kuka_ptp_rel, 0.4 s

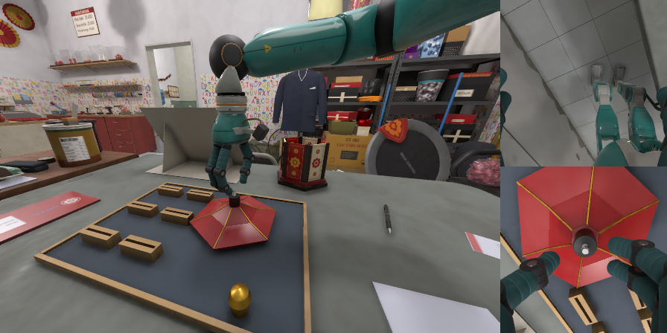R joints 81 82 -68 118 -93 79 139, 428 -284 111, 0 0 -100, -11 99 0, 42, tips 0 -30 145, 12 29 147, -12 29 147. L joints 109 80 -61 113 -69 103 -29, 426 236 332, 0 0 -100, 0 -100 0, 126, tips 0 75 145, 12 -74 147, -12 -74 147. Torso joints 433. Base. Head -46 20. Camera 168 -67 270, 66 -67 -34, -72 -70 0

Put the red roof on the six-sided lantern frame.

R: PTP_REL {A1 -3.30, A2 -1.94, A3 -1.49, A4 -1.46, A5 -3.91, A6 -3.00, A7 0.11}
R: GRIP(42.2)
